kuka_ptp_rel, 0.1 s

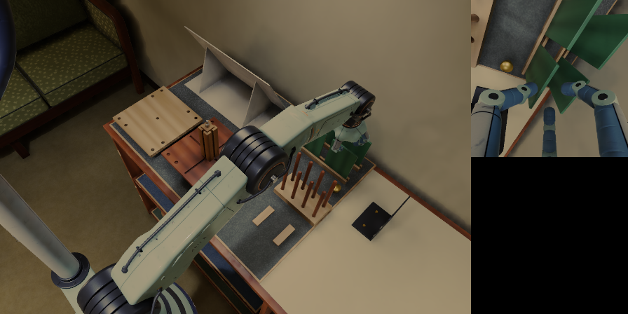R joints 2 55 50 1 53 -3, 751 -22 1014, 31 0 -95, 95 1 31, 38, tips 0 -27 147, 23 13 147, -24 14 147. Torso joints 322. Base. Camera 62 -248 1876, 38 40 -83, 73 -69 0

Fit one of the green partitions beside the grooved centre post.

PTP_REL {A1 -0.05, A2 0.37, A3 -0.21, A4 -0.03, A5 -0.15, A6 0.06}
GRIP(31.5)
SET_thumb({thumb_x 0.0, thumb_y 6.4, thumb_z -0.4})
SET_index({index_x -4.1, index_y -2.6, index_z -0.2})
SET_middle({middle_x 5.0, middle_y -2.6, middle_z -0.2})
